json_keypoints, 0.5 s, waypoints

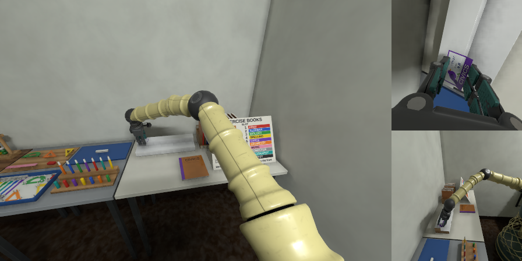R 1042 -119 89, 35 -12 -93, -88 30 -37, 39. Base. Head -29 28. Camera 130 -44 607, 77 -43 -47, -48 -88 0
{"arm": {"points": [999.3, -103.7, 200.1, 1067.5, -127.5, 99.8, 1015.9, -109.6, 77.8]}, "base": [0.0, 0.0, 0.000], "head": [-0.505, 0.490]}

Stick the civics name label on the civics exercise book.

{"arm": {"points": [1016.3, -110.0, 210.0, 1071.5, -129.5, 101.2, 1017.7, -110.7, 86.5]}}
